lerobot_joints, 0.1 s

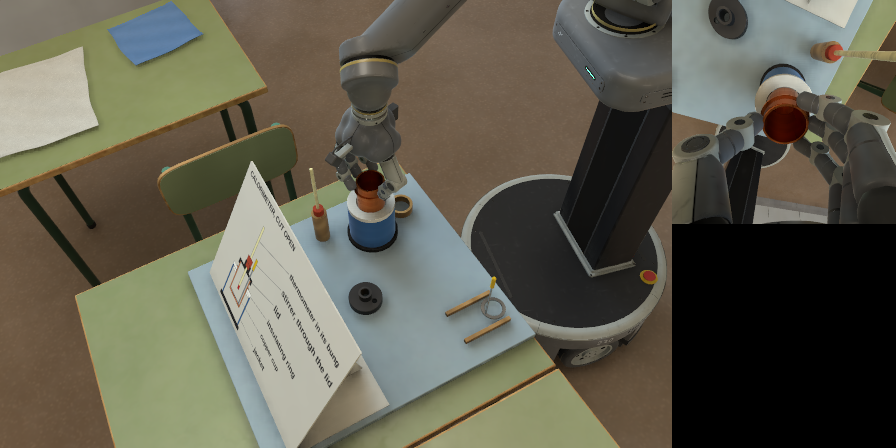R joints -33 39 -24 99 4 53 48, 610 141 949, 2 -3 -100, 50 -86 4, 50, tips 0 -36 175, 30 23 177, 0 38 179, -30 24 177. Torso joints 805. Base. Camera 773 868 1827, -7 -59 -80, -97 23 -8
{"j1.pos": -33.3, "j2.pos": 38.7, "j3.pos": -23.6, "j4.pos": 99.2, "j5.pos": 3.7, "j6.pos": 52.8, "j7.pos": 48.0, "grip.pos": 33, "thumb_x.pos": 0.0, "thumb_y.pos": -35.8, "thumb_z.pos": 175.4, "index_x.pos": 30.3, "index_y.pos": 22.7, "index_z.pos": 176.6, "middle_x.pos": 0.0, "middle_y.pos": 37.5, "middle_z.pos": 178.7, "ring_x.pos": -30.3, "ring_y.pos": 23.7, "ring_z.pos": 176.6, "t1.pos": 804.9, "forward.pos": 0.0, "left.pos": 0.0, "turn_left.pos": 0.0}

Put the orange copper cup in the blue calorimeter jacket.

{"j1.pos": -32.5, "j2.pos": 41.2, "j3.pos": -22.5, "j4.pos": 99.5, "j5.pos": 5.9, "j6.pos": 49.2, "j7.pos": 48.3, "grip.pos": 23, "thumb_x.pos": 0.0, "thumb_y.pos": -24.8, "thumb_z.pos": 172.7, "index_x.pos": 30.3, "index_y.pos": 22.2, "index_z.pos": 176.5, "middle_x.pos": 0.0, "middle_y.pos": 24.2, "middle_z.pos": 175.7, "ring_x.pos": -30.3, "ring_y.pos": 22.0, "ring_z.pos": 176.2, "t1.pos": 805.0, "forward.pos": 0.0, "left.pos": 0.0, "turn_left.pos": 0.0}
